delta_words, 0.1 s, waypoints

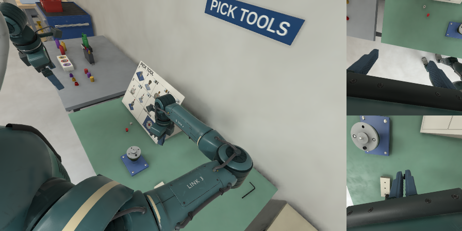R 15 592 469, 0 100 -1, 53 1 85, 7. L -396 367 560, 9 95 29, 57 19 -80, 110. Base. Camera 747, 8 68 73, 99 -11 0

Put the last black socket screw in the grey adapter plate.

R left 80 down 16 away 3 tipaway 1 close 7 L right 0 B500500500
